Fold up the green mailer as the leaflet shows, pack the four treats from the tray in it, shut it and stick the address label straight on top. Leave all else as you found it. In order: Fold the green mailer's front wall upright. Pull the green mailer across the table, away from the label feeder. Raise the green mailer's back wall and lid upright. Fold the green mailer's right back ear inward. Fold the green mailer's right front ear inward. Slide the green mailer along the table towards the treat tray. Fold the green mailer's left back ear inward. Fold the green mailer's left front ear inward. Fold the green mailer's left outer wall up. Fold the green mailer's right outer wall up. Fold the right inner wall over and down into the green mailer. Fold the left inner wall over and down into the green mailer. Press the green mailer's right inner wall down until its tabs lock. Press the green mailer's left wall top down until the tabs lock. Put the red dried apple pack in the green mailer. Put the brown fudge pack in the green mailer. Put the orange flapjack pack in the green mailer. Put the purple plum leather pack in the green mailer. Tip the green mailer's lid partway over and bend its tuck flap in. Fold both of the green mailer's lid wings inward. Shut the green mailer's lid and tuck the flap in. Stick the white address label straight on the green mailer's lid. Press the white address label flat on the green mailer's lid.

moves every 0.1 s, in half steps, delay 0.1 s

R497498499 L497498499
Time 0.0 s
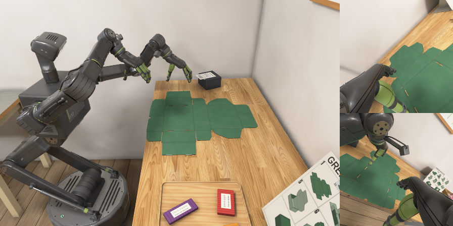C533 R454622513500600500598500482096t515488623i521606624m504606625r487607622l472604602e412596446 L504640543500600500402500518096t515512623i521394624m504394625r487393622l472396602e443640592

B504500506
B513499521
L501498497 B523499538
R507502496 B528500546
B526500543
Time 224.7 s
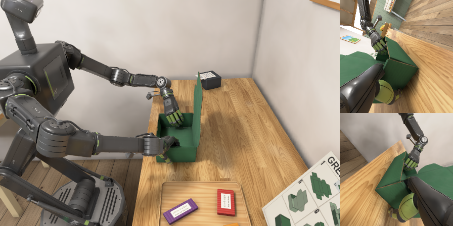C533 R491680440538592511503487599041t515519624i521575625m504575625r487575622l472577609e413605384 L499682501542589483511513598011t515466623i520440623m504441625r487440622l472440610e419645568

Lt500505501l500494500
Lt500502501i501499501
hold
L496516505
L496510505t500501500i500498500m500498500r500499500l500499500
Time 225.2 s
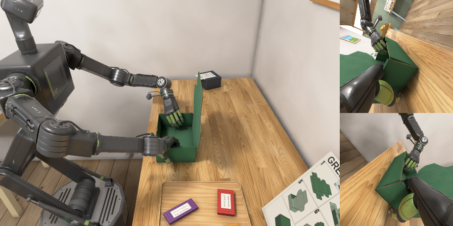C533 R491680440538592511503487599041t515519624i521575625m504575625r487575622l472577609e414605384 L499682501542589483511513598023t515473624i521435625m504434625r487433622l473432610e419644568

L498506504
L498502504t500504500i500496500m500496500r500497500l500496500
L498496504t500503500r500497500
L498492504t500506500i500495500m500495500r500495500l500494500
L498486504t500504500r500496500
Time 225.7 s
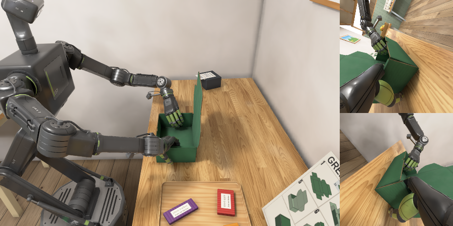C533 R491680440538592511503487599041t515519624i521575625m504575625r487575622l472577609e413605384 L499682502542589484511513599030t515475624i521431625m504431625r487431622l473428610e419644569

L497482502t500505500i500495500m500495500r500495500l500495500
L498482501
L498484501
hold
hold
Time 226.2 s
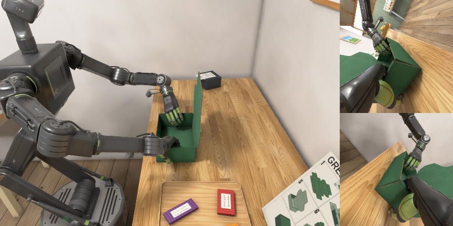C533 R491680440538592511503487599041t515519624i521575625m504575625r487575622l472577609e413605384 L499679502542589484512512599041t515481624i521425625m504425625r487425622l473422610e419644570

hold
L498502501t501497500i500501500r500502500l500503500
L497508502t501492499i500504500m500501500r500505500l500506500
L497514502t500495500i500505500m500504500r500506500l500503500
L497514502t500496500i500505500r500506500l500504500
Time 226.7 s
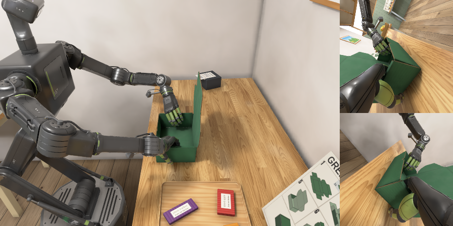C533 R491680440538592511503487599041t515519624i521575625m504575625r487575622l472577609e413605384 L499680502543589484512512599036t515477624i521427625m504425625r487428622l473426610e419644570

L498514504t500498500i500505500m500504500r500505500l500504500
L498512504t500497500i500504500m500504500
L498514504i500503500m500504500l500503500
L498518504t500501500i499500500m500499500
L498522504t500496499i500503499m500501500
